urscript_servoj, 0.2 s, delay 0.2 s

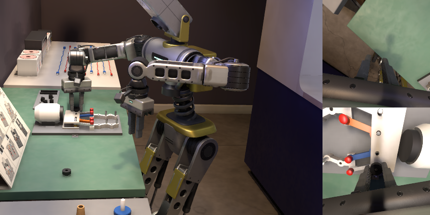R joints 71 41 -69 112 -100 102 165, 404 -150 958, 0 0 -100, 99 -13 0, 26. L joints 121 67 -116 110 -78 90 48, 400 320 1032, 0 0 -100, 14 -99 0, 26. Torso joints 424. Base. Camera 1033 1367 1547, -54 -78 -33, -83 55 7
servoj([1.2429, 0.7110, -1.2115, 1.9507, -1.7532, 1.7888, 2.8748]) # right
rq_move(195) # right
servoj([2.1178, 1.1741, -2.0181, 1.9160, -1.3561, 1.5628, 0.8325]) # left
rq_move(195) # left
set_torso([0.424])
set_base([0.000, 0.000, 0.0000])

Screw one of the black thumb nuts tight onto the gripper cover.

servoj([1.2552, 0.7147, -1.2265, 1.9509, -1.7459, 1.7785, 2.5526]) # right
rq_move(160) # right
set_base([0.000, 0.000, -0.0002])
